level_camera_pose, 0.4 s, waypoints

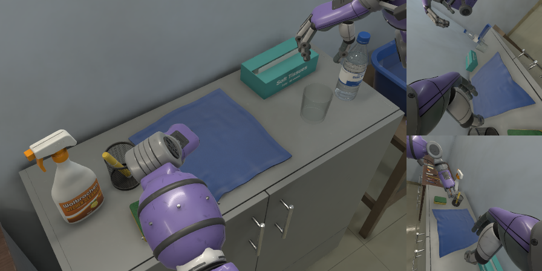R 235 560 687, 0 100 0, -98 0 21, 45, tips 15 17 124, 21 77 125, 4 77 125, -12 78 122. L -78 709 535, -32 90 29, -61 4 -79, 46, tips 15 -17 125, 24 -78 126, 6 -77 125, -10 -40 66. Camera 889, -2 76 65, 100 2 0
R559640422500600500402500521045t500500500i500500500m500500500r500500500 L480677384468590529439504421046t500500500i500500500m500500500r500500500

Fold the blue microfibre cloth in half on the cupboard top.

R558641421499600496402500521045t500500501 L491707377493599507424500435046r500500499
